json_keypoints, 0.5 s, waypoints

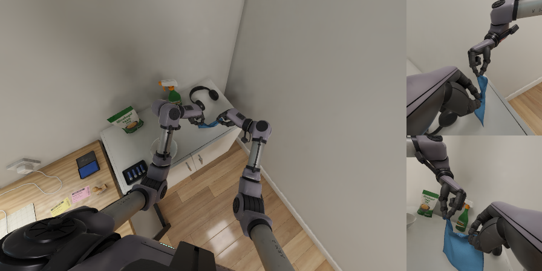R 562 33 218, 1 65 -76, 51 65 57, 0, tips 15 40 123, 21 53 124, 5 45 63, -12 43 56, -28 41 51. L 516 128 225, -1 -27 -96, -72 67 -18, 0, tips 15 -40 123, 21 -54 124, 5 -44 68, -12 -41 60, -27 -39 54. Base. Camera 213 16 870, 35 11 -93, 29 -96 0
{"right": {"points": [561.4, -45.6, 308.8, 557.2, 26.3, 212.3, 567.4, 39.3, 223.6], "thumb": [14.9, 40.3, 122.6], "index": [21.0, 53.3, 123.7], "middle": [5.0, 44.7, 62.7], "ring": [-11.7, 42.6, 56.3], "little": [-27.8, 40.5, 51.2]}, "left": {"points": [517.0, 160.2, 340.3, 508.3, 134.6, 223.0, 522.7, 121.2, 226.5], "thumb": [14.9, -40.3, 123.4], "index": [21.0, -53.6, 124.4], "middle": [5.0, -43.8, 67.6], "ring": [-11.5, -41.0, 60.4], "little": [-27.5, -39.1, 54.1]}, "base": [0.0, 0.0, 0.000]}

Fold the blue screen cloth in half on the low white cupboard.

{"right": {"points": [551.9, -49.2, 280.2, 549.3, 22.4, 183.4, 559.8, 35.7, 195.1], "thumb": [16.2, 44.8, 120.7], "index": [21.0, 48.6, 121.8], "middle": [5.0, 44.7, 62.6], "ring": [-11.6, 42.6, 56.2], "little": [-27.6, 40.6, 51.1]}, "left": {"points": [511.3, 159.3, 321.8, 499.7, 131.2, 205.3, 514.1, 117.7, 208.9], "thumb": [15.2, -41.8, 123.5], "index": [21.1, -52.0, 124.2], "middle": [5.0, -43.5, 66.9], "ring": [-11.5, -41.0, 60.5], "little": [-27.7, -39.1, 54.2]}}
